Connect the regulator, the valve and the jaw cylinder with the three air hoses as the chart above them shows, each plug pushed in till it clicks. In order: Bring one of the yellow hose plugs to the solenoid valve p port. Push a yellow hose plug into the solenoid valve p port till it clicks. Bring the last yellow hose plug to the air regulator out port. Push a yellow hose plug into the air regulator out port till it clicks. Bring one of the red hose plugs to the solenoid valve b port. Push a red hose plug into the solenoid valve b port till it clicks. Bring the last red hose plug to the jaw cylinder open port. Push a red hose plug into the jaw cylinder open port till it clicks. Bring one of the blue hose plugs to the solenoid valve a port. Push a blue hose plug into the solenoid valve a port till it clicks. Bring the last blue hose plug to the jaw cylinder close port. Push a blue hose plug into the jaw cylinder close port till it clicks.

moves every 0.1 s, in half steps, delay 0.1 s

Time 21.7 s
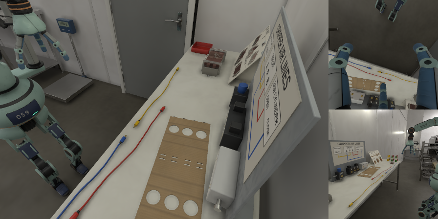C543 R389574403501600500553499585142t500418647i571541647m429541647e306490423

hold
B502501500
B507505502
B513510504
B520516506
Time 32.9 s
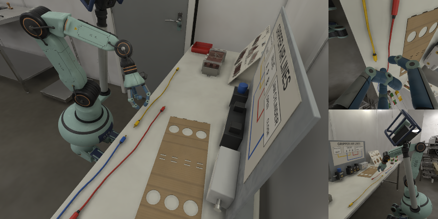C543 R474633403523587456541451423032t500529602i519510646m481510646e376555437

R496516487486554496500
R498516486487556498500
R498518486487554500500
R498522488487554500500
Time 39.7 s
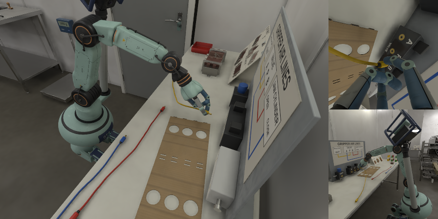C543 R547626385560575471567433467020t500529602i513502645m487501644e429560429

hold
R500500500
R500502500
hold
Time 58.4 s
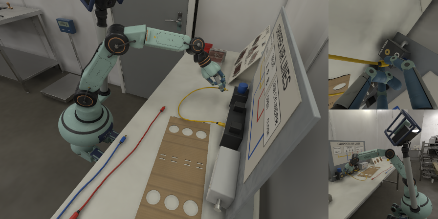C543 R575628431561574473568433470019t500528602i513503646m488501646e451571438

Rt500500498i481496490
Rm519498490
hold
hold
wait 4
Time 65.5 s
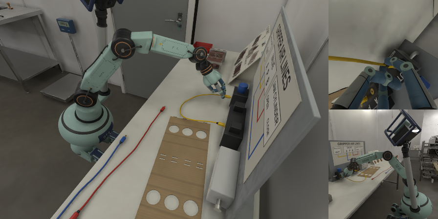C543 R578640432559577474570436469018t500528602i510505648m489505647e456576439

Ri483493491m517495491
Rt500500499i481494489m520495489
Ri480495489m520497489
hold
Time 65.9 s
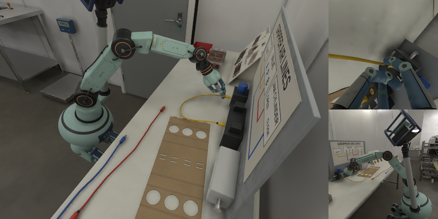C543 R579640432559577474570436469016t500528602i510503648m491503648e457576439

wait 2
R504496499
R506492494
R512492492t500500498i494500497m505501497
R516494491t500500499i491503495m509504496
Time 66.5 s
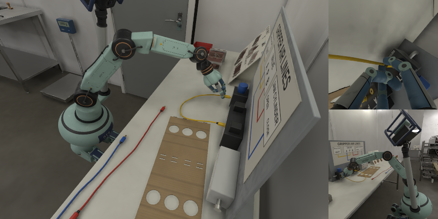C543 R579640431559577474570436469015t500528601i510501647m491501647e457577439

R520498490i487507494m512508495
R522500489i485508494m514509495
R518500490t500500501i485508495m513509496
R516496491t500500502i485508497m513509499
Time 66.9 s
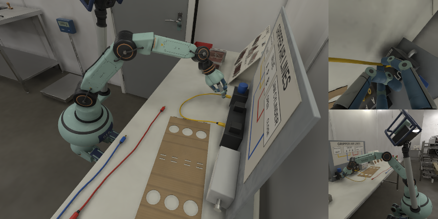C543 R581639430558577475571436469015t500528600i509497644m491497643e459579439

R510498493
R509502495
R499504498
R489502504
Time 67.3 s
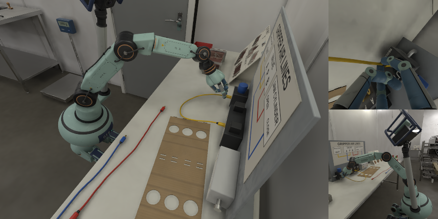C543 R582639430558577475571436469015t500528602i509497645m491497645e459579439

R490502503
hold
Rt500500498i492499496m506499496
Rt500500499i488497493m509499494
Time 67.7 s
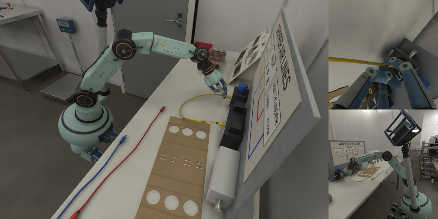C543 R580640431559577474570436469017t500528602i510504648m491504648e458577439

Ri500503498m495505499
R500498500t500500501i507507499m493507499
Rm494508499
Rt500500501i508508500m491508501
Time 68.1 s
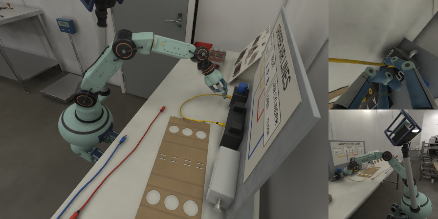C543 R580639431559577474570436469023t500528601i513507646m487508646e458577439

Ri506503502m495502502
Rt500500498i502500501m498499501
hold
hold
hold
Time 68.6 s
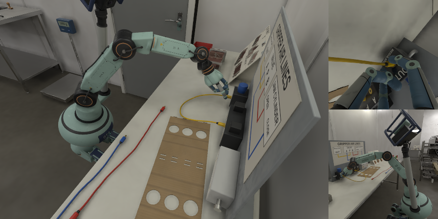C543 R580639431559577474570436469031t500528600i519511647m481511647e457577439

Rt500500501
hold
Rt500500502
hold
R496498499
R476482503501496502500
R449466505501488504500
R420460499502472508500
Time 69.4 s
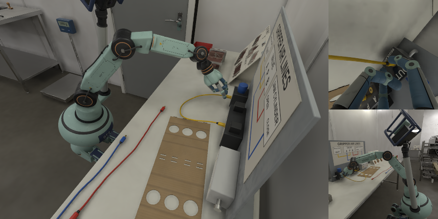C543 R578638431559577475571436470031t500528602i519511647m482510647e455575438

R401466493504456511500
R395476484504448513500
R399488479502446514500
R405498477502446512500
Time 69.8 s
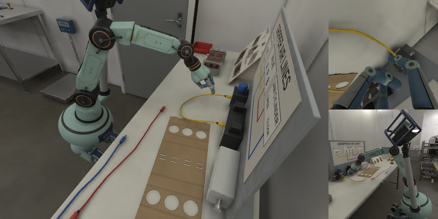C543 R558631430558581493580441491031t500528602i519511647m482510647e436563434

R404502475501446510500
R406502474500446506500
R409504476501444502500
R409506476504444499500
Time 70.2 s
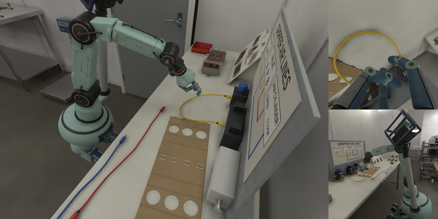C543 R538631425552584514581446524031t500528602i519511647m482510647e422557432

R409506476505446496500
R406512474506446494500
R408520474510446493500
R411540475512446492500
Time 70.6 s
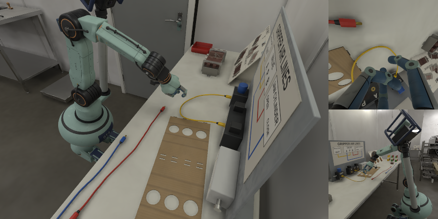C543 R518632420545582536563442552031t500528602i518511647m482510647e414555434

R420556479514450491500
R443560486511462495500
R466554492507476496500
R487532498
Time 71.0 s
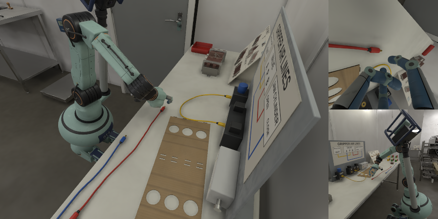C543 R501642416534575556538434565031t500528602i518511647m482510647e419557430

R496512499
hold
hold
hold
hold
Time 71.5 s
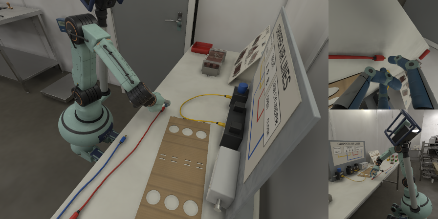C543 R499647416532574559535433566031t500528602i518511647m482510647e421558428

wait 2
R501514498501500502500
R501528496
R500532494
R501526496500502500500
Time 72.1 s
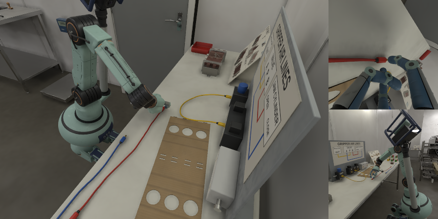C543 R499650415532574559535433565031t500528602i518511647m482510647e423558427

R501516498
hold
hold
Rm500500499
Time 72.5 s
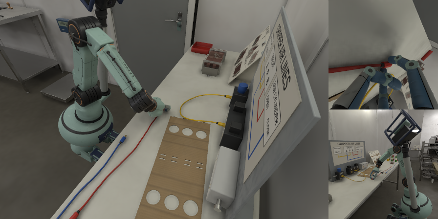C543 R499653415532574559536433565031t500528602i518511647m482511647e424559426

Ri492495499m508495499
Ri486492495m513492495
Ri486492495m513492496
Ri485490491m514491493
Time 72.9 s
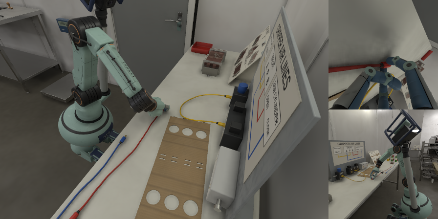C543 R499653415532574559536433565023t500528602i514508647m487508646e424559426

Ri483490490m515491492
Rm515492491
Ri484493491
hold
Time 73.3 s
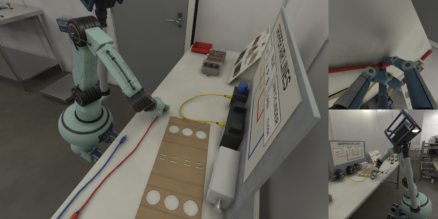C543 R499653415532574559536433565021t500528602i513505646m487505646e424559426

Ri484494491m515494492
hold
hold
R505476494
R510446486500504500500
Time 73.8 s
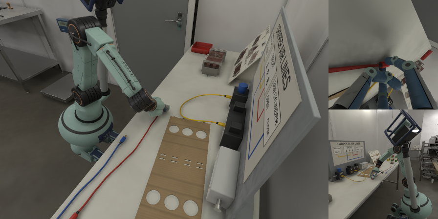C543 R499652415532574559536433565020t500528602i513504645m487504645e424559426

R516424483500520500500
R520420477500538500500
R529424470500546500500
R534440462500546500500
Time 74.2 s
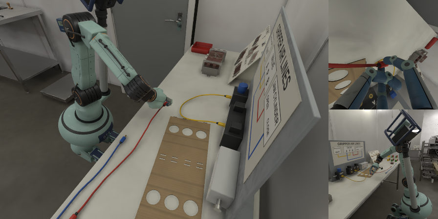C543 R504636410543574552548433557020t500528602i512502645m487502645e418556431

R541456456500548500500
R544468453500548500500
R545480450498548501500
R549490447498548501500
